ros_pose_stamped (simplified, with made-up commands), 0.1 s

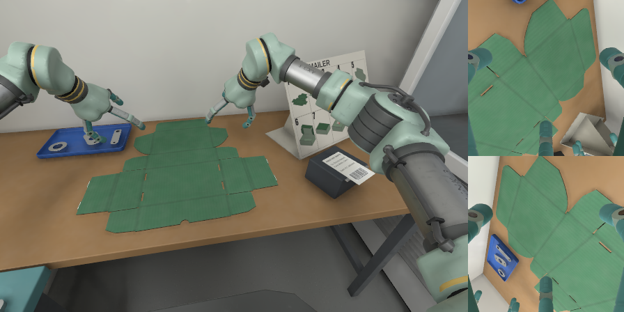R 732 -95 154, 49 30 -82, -87 6 -50, 123, tips 0 -70 146, 60 35 147, -60 35 146. L 723 217 155, 51 -27 -82, 86 10 50, 124, tips 0 70 147, 60 -35 146, -60 -35 146. Base. Camera 112 -14 482, 77 -13 -63, -17 -99 0
right_pose: {position: {x: 0.7324, y: -0.0954, z: 0.1538}, orientation: {x: -0.683, y: 0.666, z: -0.076, w: 0.291}}
right_gripper: {position: 0.1231}
right_thumb: {thumb_x: 0.0000, thumb_y: -0.0697, thumb_z: 0.1464}
right_index: {index_x: 0.0603, index_y: 0.0347, index_z: 0.1465}
right_middle: {middle_x: -0.0602, middle_y: 0.0347, middle_z: 0.1465}
left_pose: {position: {x: 0.7231, y: 0.2172, z: 0.1552}, orientation: {x: 0.666, y: 0.683, z: 0.083, w: 0.289}}
left_gripper: {position: 0.1236}
left_thumb: {thumb_x: 0.0000, thumb_y: 0.0699, thumb_z: 0.1467}
left_index: {index_x: 0.0604, index_y: -0.0350, index_z: 0.1462}
left_middle: {middle_x: -0.0603, middle_y: -0.0350, middle_z: 0.1462}
base: {forward: 0.0000, left: 0.0000, turn_left: 0.000}

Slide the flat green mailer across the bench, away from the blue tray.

right_pose: {position: {x: 0.7319, y: -0.0956, z: 0.1464}, orientation: {x: -0.683, y: 0.666, z: -0.076, w: 0.291}}
right_gripper: {position: 0.1235}
right_thumb: {thumb_x: 0.0000, thumb_y: -0.0698, thumb_z: 0.1464}
right_index: {index_x: 0.0610, index_y: 0.0350, index_z: 0.1461}
right_middle: {middle_x: -0.0604, middle_y: 0.0351, middle_z: 0.1459}
left_pose: {position: {x: 0.7235, y: 0.2170, z: 0.1476}, orientation: {x: 0.666, y: 0.683, z: 0.083, w: 0.289}}
left_thumb: {thumb_x: 0.0000, thumb_y: 0.0701, thumb_z: 0.1466}
left_index: {index_x: 0.0605, index_y: -0.0350, index_z: 0.1461}
left_middle: {middle_x: -0.0605, middle_y: -0.0350, middle_z: 0.1461}
